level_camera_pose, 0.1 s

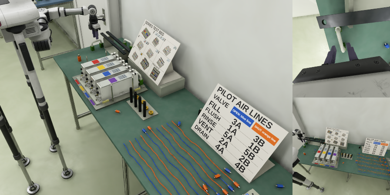R -412 972 1960, 0 100 0, 64 0 -77, 34. Base. Camera 1082, 0 64 77, 100 -1 0
R397743740500600500564500423034 B500500500

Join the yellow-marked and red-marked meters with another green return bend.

R397745740500600500564500423034
